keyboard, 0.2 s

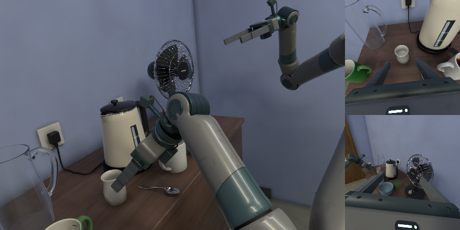R 250 58 1054, -93 26 -26, -25 6 97, 128. L -150 335 555, -64 71 30, 44 1 90, 90. Camera 428, -4 32 95, 99 11 0

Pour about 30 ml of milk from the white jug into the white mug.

L> a16 f18 w7
